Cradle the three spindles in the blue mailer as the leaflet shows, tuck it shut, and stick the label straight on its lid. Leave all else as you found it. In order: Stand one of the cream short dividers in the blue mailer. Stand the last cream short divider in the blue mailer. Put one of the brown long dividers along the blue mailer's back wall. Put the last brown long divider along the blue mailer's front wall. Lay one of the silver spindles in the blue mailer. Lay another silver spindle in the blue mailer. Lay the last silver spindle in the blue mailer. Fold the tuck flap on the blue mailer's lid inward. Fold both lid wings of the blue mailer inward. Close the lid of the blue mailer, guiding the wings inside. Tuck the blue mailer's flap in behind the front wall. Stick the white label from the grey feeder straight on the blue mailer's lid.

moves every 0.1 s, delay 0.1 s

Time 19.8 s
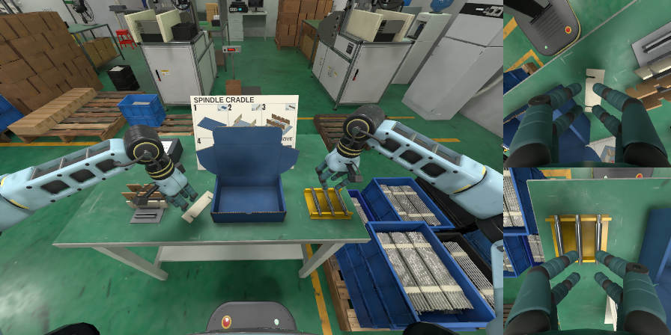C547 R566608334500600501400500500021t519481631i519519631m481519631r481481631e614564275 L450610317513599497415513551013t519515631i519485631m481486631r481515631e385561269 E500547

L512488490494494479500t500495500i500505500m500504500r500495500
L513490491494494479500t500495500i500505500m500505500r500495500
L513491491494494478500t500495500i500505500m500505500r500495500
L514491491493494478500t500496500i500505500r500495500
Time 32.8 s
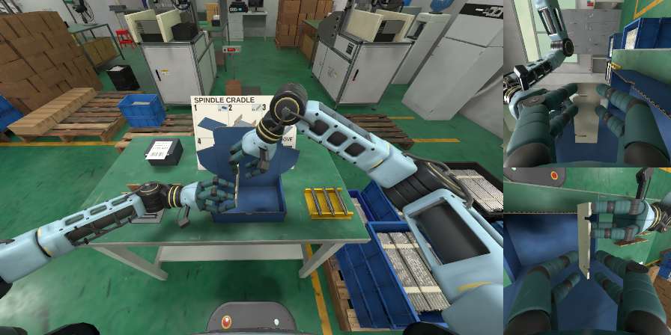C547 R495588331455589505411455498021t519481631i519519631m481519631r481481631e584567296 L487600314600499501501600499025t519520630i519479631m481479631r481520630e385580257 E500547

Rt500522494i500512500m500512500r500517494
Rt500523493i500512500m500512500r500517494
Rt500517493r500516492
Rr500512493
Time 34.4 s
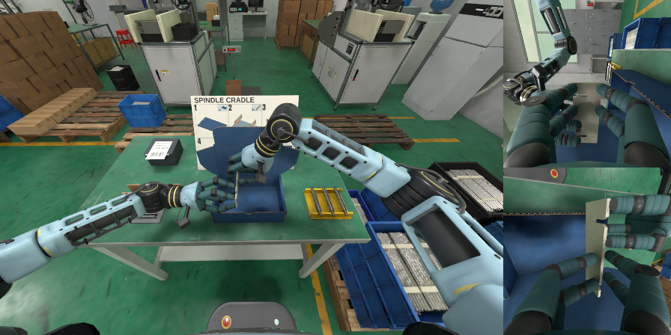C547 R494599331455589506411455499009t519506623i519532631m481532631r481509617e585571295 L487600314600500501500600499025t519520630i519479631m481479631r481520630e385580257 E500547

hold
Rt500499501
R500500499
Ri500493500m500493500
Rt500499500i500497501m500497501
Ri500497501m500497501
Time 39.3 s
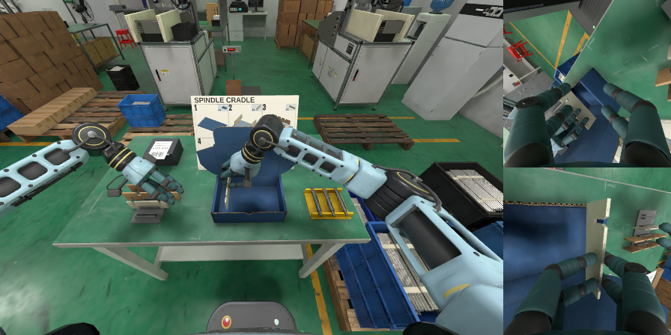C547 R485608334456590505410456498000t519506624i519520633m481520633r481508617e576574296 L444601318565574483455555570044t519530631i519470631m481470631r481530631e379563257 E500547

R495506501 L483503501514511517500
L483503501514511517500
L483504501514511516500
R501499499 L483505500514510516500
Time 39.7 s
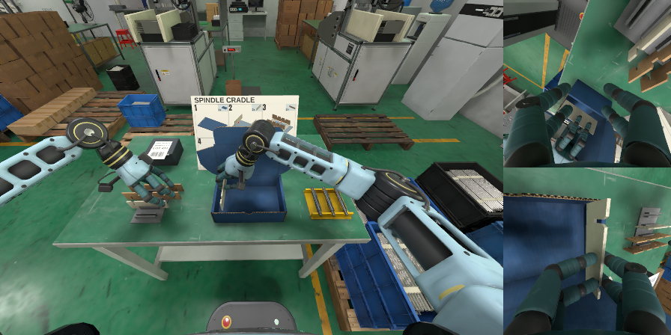C547 R482611335457590506410457497000t519506624i519520633m481520633r481508617e573575297 L437603319547588490456533583044t519530631i519470631m481470631r481530631e379561256 E500547

L482506499514510516500
L483507499514510516500
L484507500514510516500
L484508500514511516500
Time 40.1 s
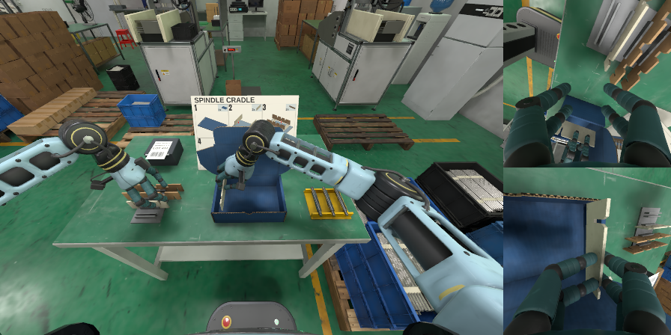C547 R482611335456590506410457497000t519506624i519520633m481520633r481508617e573575297 L430605320529596501463510592044t519530631i519470631m481470631r481530631e378559253 E500547

L484509499514511516500
L483509499514510516500
L483509498514510516500
L483509499514510516500
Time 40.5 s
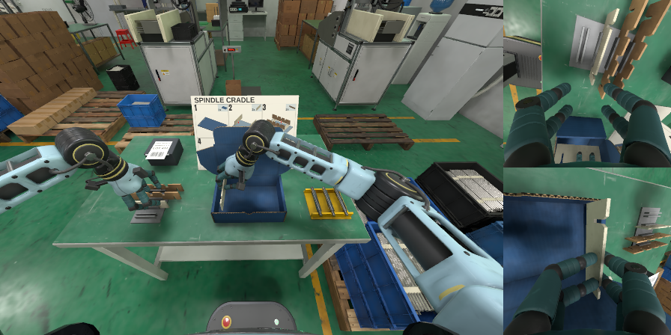C547 R482611335456590506410457497000t519506624i519520633m481520633r481508617e573575297 L424608320511598515475488596044t519530631i519470631m481470631r481530631e376557248 E500547

L484509499514510516500
L484509499514510515500
L485509499513509514500
L487507499511508512500
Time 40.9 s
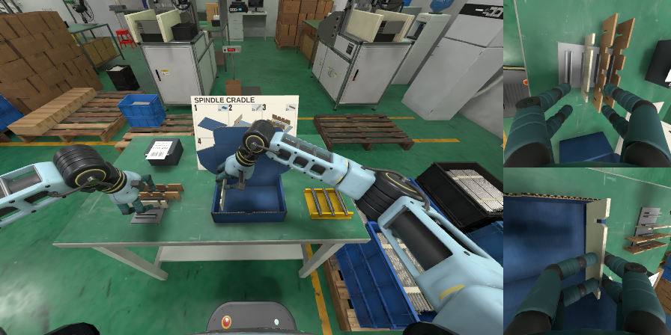C547 R482611335456590506410457497000t519506624i519520633m481520633r481508617e573575297 L417612321495595532492468594044t519530631i519470631m481470631r481530631e375554242 E500547

L491505499508506509500
L495502499
L498501499502501503500
hold
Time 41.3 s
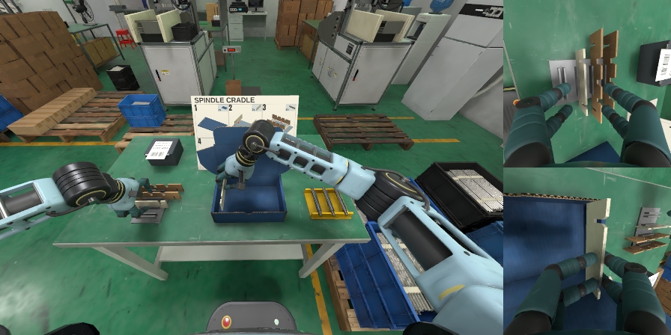C547 R482611335456590506410457497000t519506624i519520633m481520633r481508617e573575297 L413614321487590542503458591044t519530631i519470631m481470631r481530631e375552238 E500547

hold
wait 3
L502499499
hold
hold
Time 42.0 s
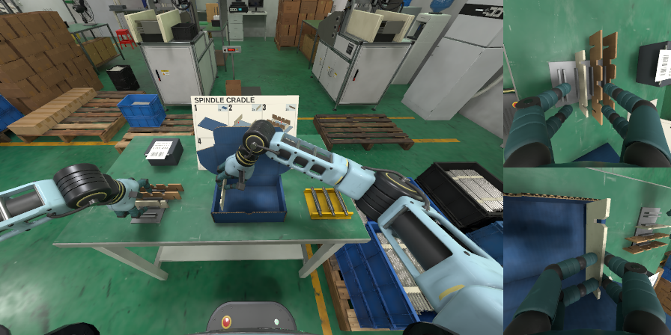C547 R482611335456590506410457497000t519506624i519520633m481520633r481508617e573575297 L413614321486589543504457590044t519530631i519470631m481470631r481530631e375552238 E500547

hold
R503508503499498500500
R504517506497497499500
R504526506
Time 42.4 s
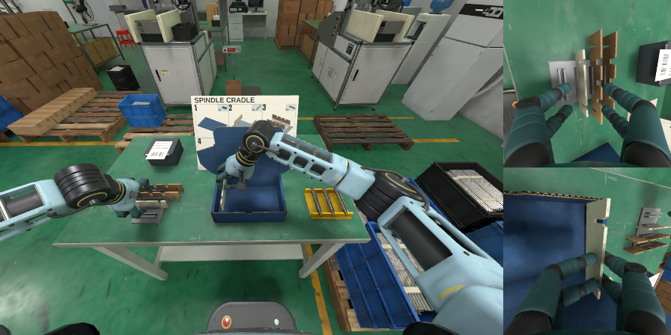C547 R482613336457590505410457497000t519506624i519520633m481520633r481508617e573575297 L413614321486589543504457590044t519530631i519470631m481470631r481530631e375552238 E500547

R503528502
R502527500
R501523499
R501519499
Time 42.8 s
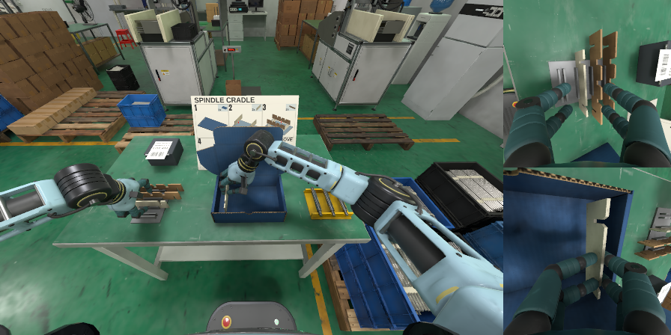C547 R483623337457590502410457496000t519506624i519520633m481520633r481508617e572579296 L413614321486589543504457590044t519530631i519470631m481470631r481530631e374552238 E500547

R501516499
R501514499
R501511499
R501507499
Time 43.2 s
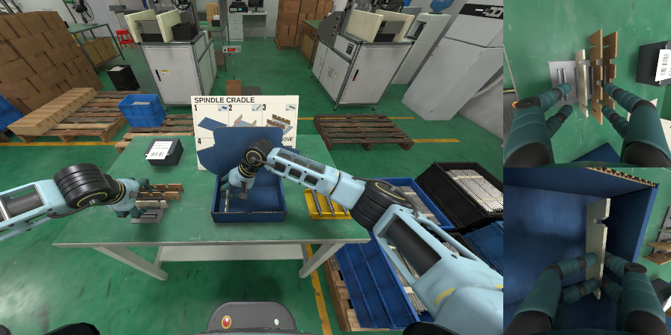C547 R483629337457590502410457496000t519506624i519520633m481520633r481508617e572581295 L413614321486589543504457590044t519530631i519470631m481470631r481530631e375552238 E500547

R501503499
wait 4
R501500499
hold
hold
hold
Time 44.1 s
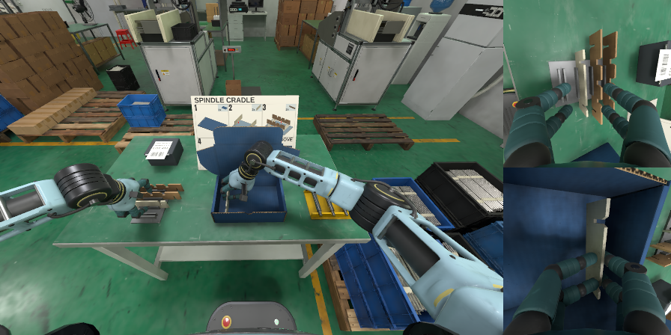C547 R483630337457590502410457496000t519506624i519520633m481520633r481508617e572582294 L413614321486589543504457590044t519530631i519470631m481470631r481530631e375552238 E500547

Rt500492505i500505500m500505500r500495504
Rt500487507r500493505
Rt500487507
Rt500492503i500504499m500504499r500494504
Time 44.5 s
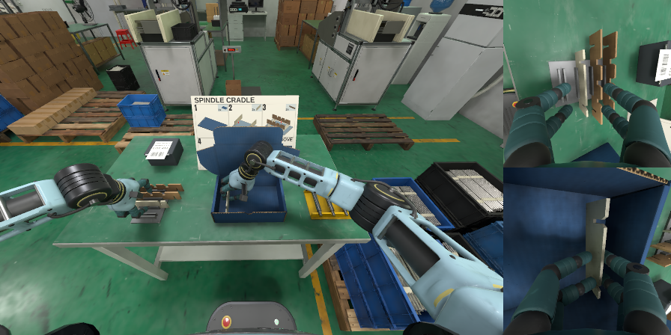C547 R483630337457590502410457496011t519497630i519524633m481523633r481504620e572582294 L413614321486589543504457590044t519530631i519470631m481470631r481530631e375552238 E500547

Rt500499500i500503499m500503499r500497503
Rt500502499r500499502
Ri500501499m500501499r500499502
Rr500499502
Rt500501499i500500499
Rr500498502
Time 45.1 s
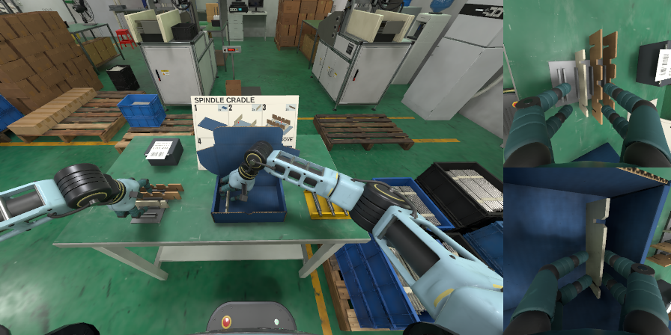C547 R483630337457590502410457496015t519495630i519527631m481527631r481499625e572582294 L413614321486589543504457590044t519530631i519470631m481470631r481530631e375552238 E500547

Rr500498502
Rr500498502
Rr500498502
R500498499r500498502
R500488499
R501477499r500499501
R503466499
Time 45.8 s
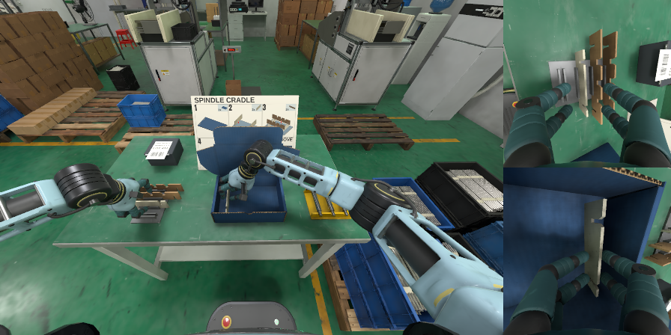C547 R483628337457590503410457496015t519495630i519527631m481527631r481496629e572582295 L413614321486589543504457590044t519530631i519470631m481470631r481530631e375552238 E500547

R506462497500500499500
R518462493500500496500
R531465488499500493500
R544471485499501490500
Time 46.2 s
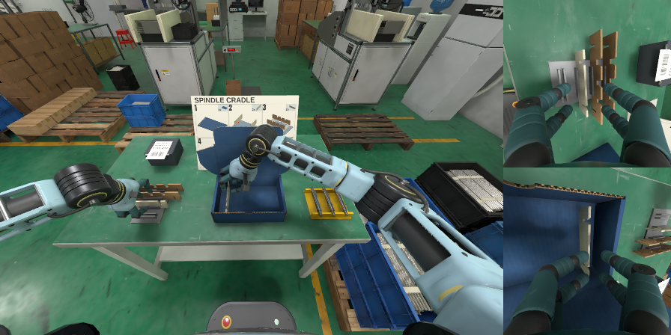C547 R486615336459591503409460496015t519495630i519527631m481527631r481495629e574577296 L413614321486589543504457590044t519530631i519470631m481470631r481530631e375552238 E500547

R553478485499501488500
R558484487499501487500
R561489490498500487500
R563493493498500487500
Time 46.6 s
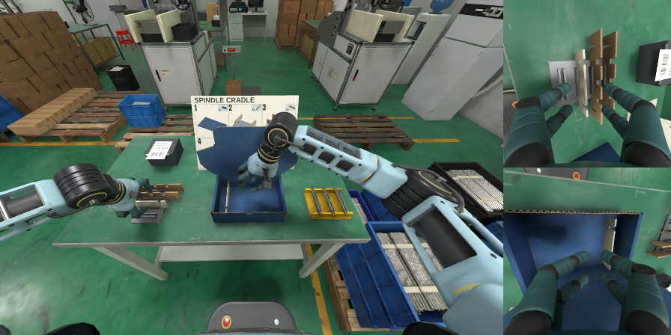C547 R505608331472596503404472498015t519495630i519527631m481527631r481495629e585571295 L413614321486589543504457590044t519530631i519470631m481470631r481530631e374552238 E500547

R564497495498501487500
R564499496499501487500
R564500497499501488500
R564501499499501490500
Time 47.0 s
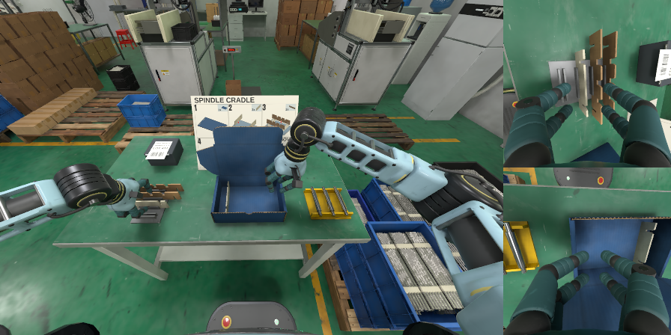C547 R527607330486599502401486499015t519495630i519527631m481527631r481495629e597568290 L413614321486589543504457590044t519530631i519470631m481470631r481530631e374552238 E500547

R564502500498500491500
R561504500499500492500
R556504501499500493500
R546504501
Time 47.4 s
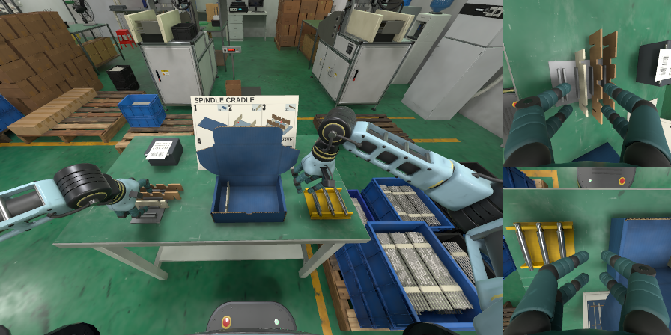C547 R549608330496600501400496499015t519495630i519527631m481527631r481495629e608565282 L413614321486589543504457590044t519530631i519470631m481470631r481530631e374552238 E500547

R535503501499501496500
R521502500 L500499499
R510500500500500498500
hold
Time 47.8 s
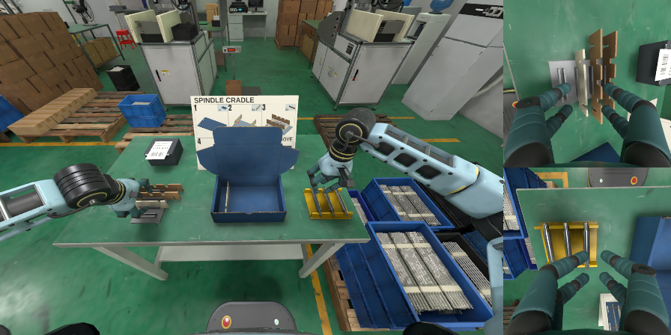C547 R560609331500600501400500500015t519495630i519527631m481527631r481495629e613564276 L413614321486589543504457590044t519530631i519470631m481470631r481530631e374552238 E500547

hold
R500500499
Lt500502500i500506500m500505500r500503500
Li500504501m500503501
Lt500502500i500508499m500508499
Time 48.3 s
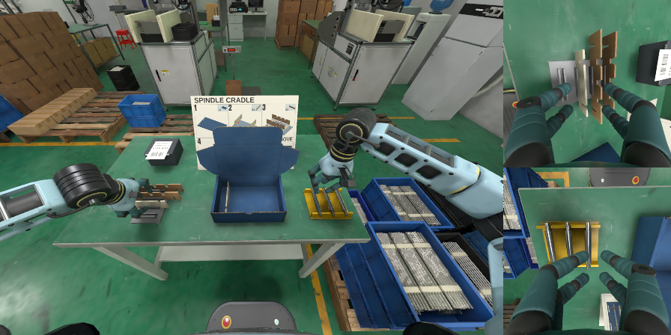C547 R560609331501600501400501500015t519495630i519527631m481527631r481495629e613564276 L413614321486589543504457590043t519531631i519472631m481472631r481531631e374552238 E500547

Li500508498m500508498
Li500508498m500508498
Li500508498m500508498
Li500508498m500508498
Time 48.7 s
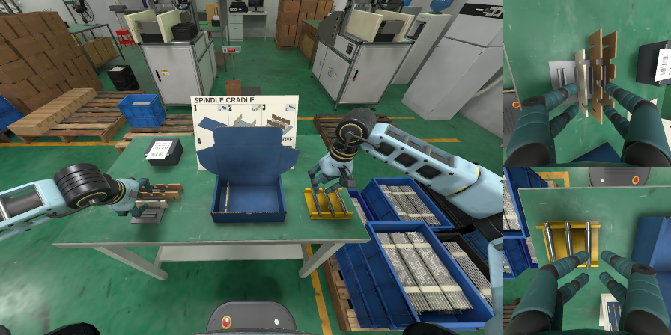C547 R560609331501600501400501500015t519495630i519527631m481527631r481495629e613564276 L413614321486589543504457590036t519532631i519480630m481480630r481533631e374552238 E500547

Li500507498m500507498
Li500507497m500507497
Li500507497m500507497
Li500507497m500507497
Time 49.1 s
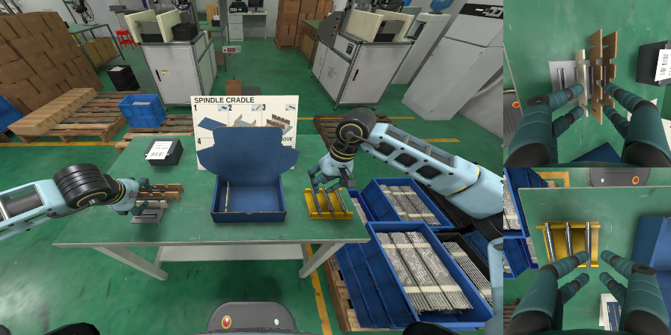C547 R560609331501600501400501500015t519495630i519527631m481527631r481495629e613564276 L413614321486589543504457590027t519532631i519489627m481489627r481533631e374552238 E500547

Li500507497m500507497
Li500507497m500507497
Li500507496m500507496
L501501499i500506496m500506496
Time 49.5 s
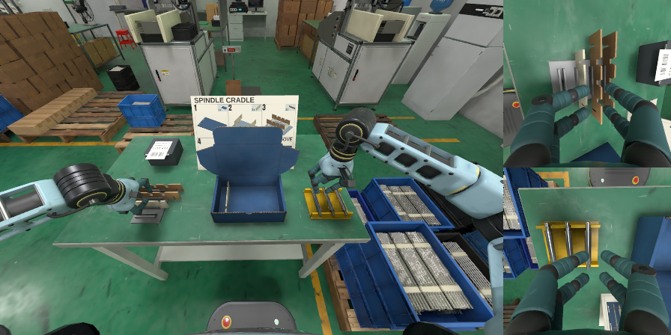C547 R560609331501600501400501500015t519495630i519527631m481527631r481495629e613564276 L413614321486589543504457590019t519532631i519497624m481497624r481533631e374552238 E500547

L500512499i500506496m500506497
L500525499i500505497m500505497
L500533500500501500500i500505498m500505498
L500534499i500504498m500504498
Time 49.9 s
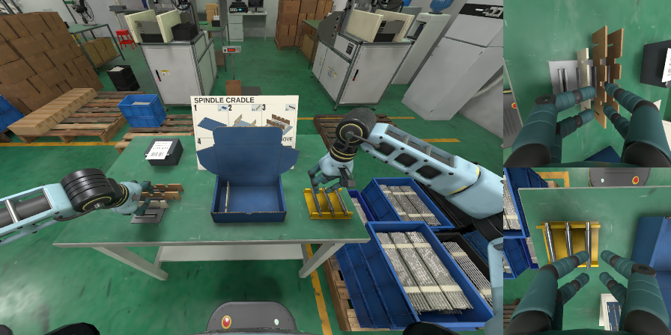C547 R560609331501600501400501500015t519495630i519527631m481527631r481495629e613564276 L413621321486589543504458590012t519532631i519504619m481504619r481533631e374554240 E500547

L500527501i500504498m500504498
L501519502i500503498m500504498
L501510502
hold
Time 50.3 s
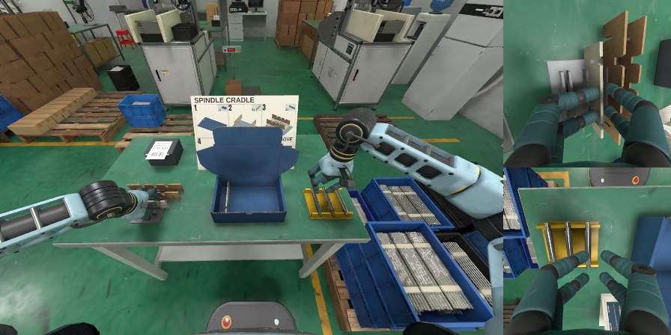C547 R560609331501600501400501500015t519495630i519527631m481527631r481495629e613564276 L413629322487590543505458590009t519532631i519507618m481508618r481533631e375557241 E500547

Li500501500
hold
hold
hold
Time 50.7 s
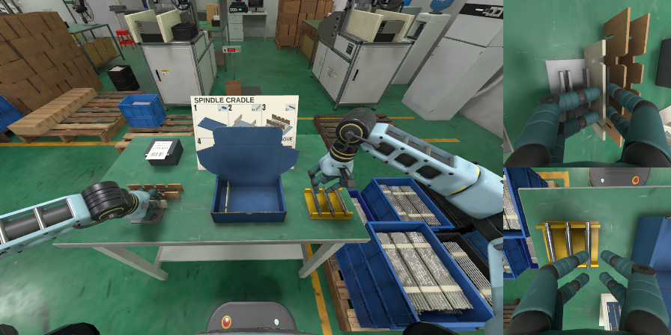C547 R560609331501600501400501500015t519495630i519527631m481527631r481495629e613564276 L413629322487589543505458590008t519532631i519508617m481509617r481533631e375557242 E500547

hold
L499499499
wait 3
Lt500492500r500495500
Lt500495501r500497501
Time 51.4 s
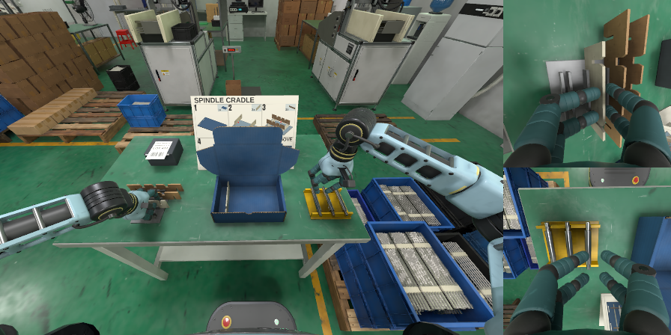C547 R560609331501600501400501500015t519495630i519527631m481527631r481495629e613564276 L413629322487589543505458590007t519532631i519509617m481509617r481533631e375557242 E500547

Lt500495501
Lt500494501r500497501
Lt500493500r500497501
Lt500493500r500497501
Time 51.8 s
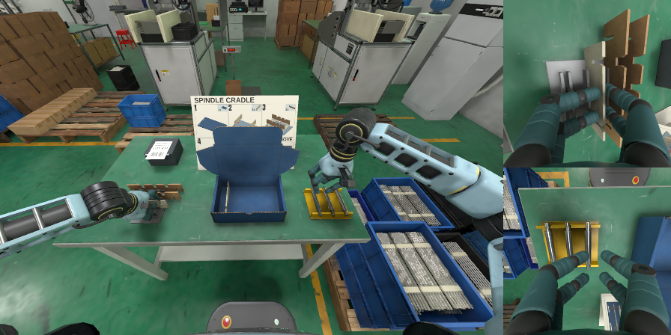C547 R560609331501600501400501500015t519495630i519527631m481527631r481495629e613564276 L412629322487589543505458590001t519525632i519509617m481509617r481529632e375557242 E500547

Lt500492500r500496501
Lt500492499r500496500
Lt500491499i500501499r500495500
Lt500490497r500495499
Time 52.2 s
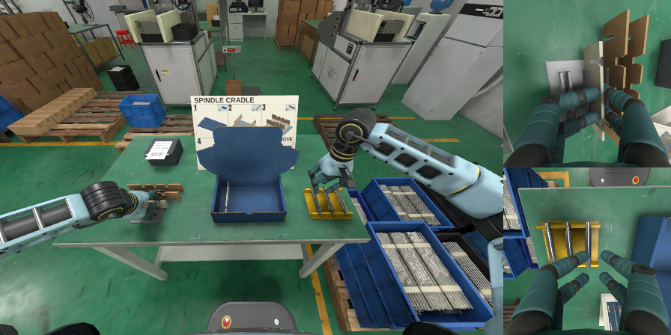C547 R560609331501600501400501500015t519495630i519527631m481527631r481495629e613564276 L412629322487589543505457590000t519519633i519508618m481509617r481525633e375557242 E500547

Lt500488496i500503498r500495500
Lt500488496i500504497r500495500
Lt500488496i500505497r500495500
L500499499
L500489499
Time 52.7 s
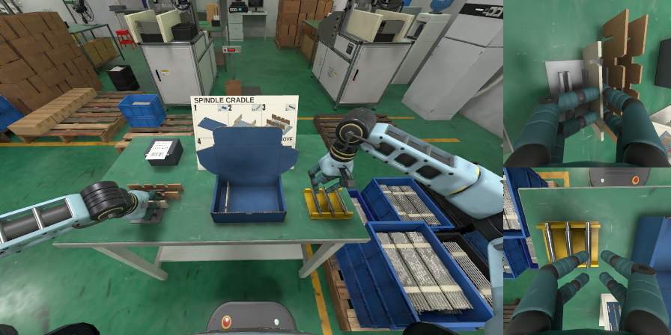C547 R560609331501600501400501500015t519495630i519527631m481527631r481495629e613564276 L412629322487589543505457590000t519518633i519507618m481508618r481520633e375557242 E500547

L501476499
L504463500500501500500
L509458500500504500500
L520464500500510500500t500492498
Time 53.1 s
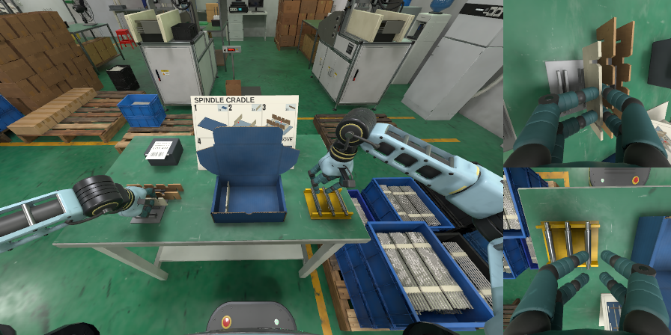C547 R560609331501600501400501500015t519495630i519527631m481527631r481495629e613564276 L413621322487589543505458590000t519517633i519507618m481507618r481520633e374554240 E500547

L531474500500516500500t500489496m500503498
L539484501500520500500t500488496m500504498
L541490501500522500500
L543492500500522500500m500504497
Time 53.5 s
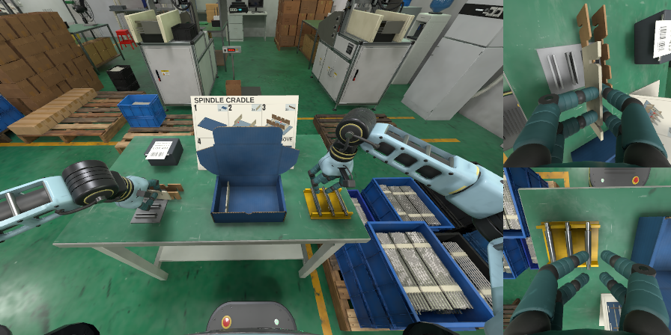C547 R560609331501600501400501500015t519495630i519527631m481527631r481495629e613564276 L422612323494589544520458588000t519517633i519507618m481508618r481520633e375555242 E500547

L543493499500523499500i500504498m500505497
L544493499500522499500e506510523
L545494499500522499500
L546493500500522500500
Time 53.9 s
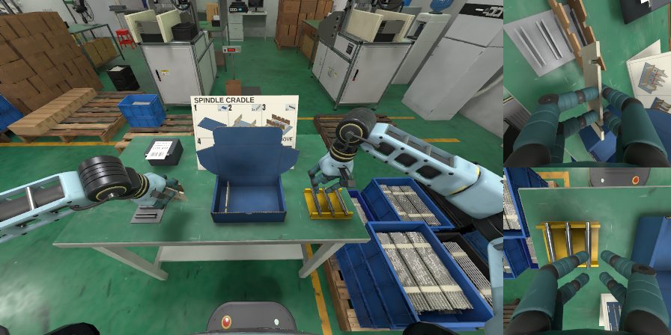C547 R560609331501600501400501500015t519495630i519527631m481527631r481495629e613564276 L437610323506590544543458580000t519517633i519506619m481508618r481520633e376559249 E500547

L547494499500523500500
L549495498500523500500
L550497498500522499500
L552498498500522499500
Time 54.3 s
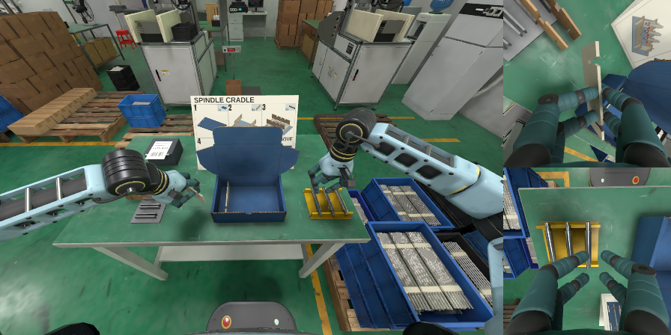C547 R560609331501600501400501500015t519495630i519527631m481527631r481495629e613564276 L454608323517590540563458566000t519517633i519506619m481508618r481520633e380564260 E500547

L553499498500522499500
L554499498501523499500
L555500498501522499500e531510535
L555501498500522499500
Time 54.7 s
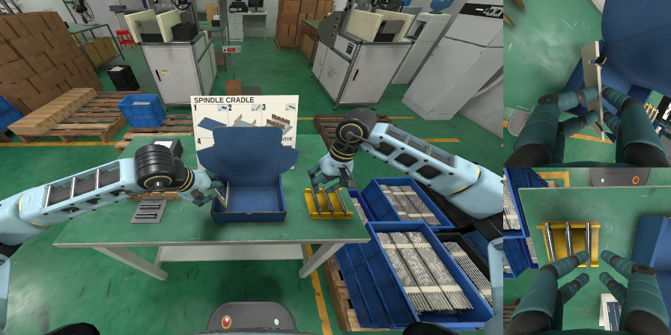C547 R560609331501600501400501500015t519495630i519527631m481527631r481495629e613564276 L473607323528590534578458546000t519517633i519506619m481508618r481520633e389569272 E500547

L555501498500522500500
L555501500500522500500
L556502503501522499500
L554504509501521499500
